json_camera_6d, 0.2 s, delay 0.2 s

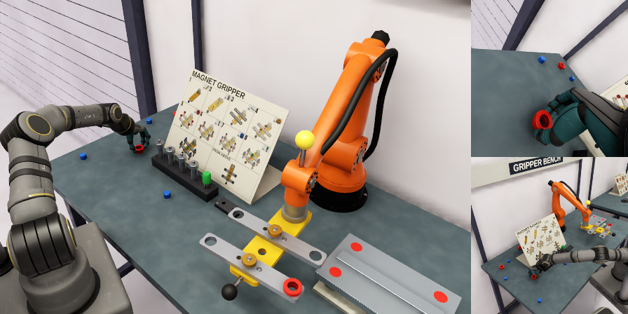R -340 -36 1317, -1 81 59, 53 -50 69, 29, tips 13 17 105, 18 60 105, 3 58 105. Base. Camera 782, 1 -80 -60
{"arm": {"position": [-0.340, -0.036, 1.317], "rotation": [-0.849, -0.318, 0.422, 0.528, -0.496, 0.689], "gripper": 0.029, "thumb": [0.013, 0.017, 0.105], "index": [0.018, 0.060, 0.105], "middle": [0.003, 0.058, 0.105]}, "base": [0.000, 0.000, 0.000]}

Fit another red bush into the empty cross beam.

{"arm": {"position": [-0.338, -0.068, 1.287], "rotation": [-0.849, -0.318, 0.422, 0.528, -0.496, 0.689], "gripper": 0.014, "thumb": [0.014, 0.027, 0.103], "index": [0.017, 0.052, 0.103], "middle": [0.003, 0.055, 0.104]}, "base": [0.000, 0.000, 0.000]}
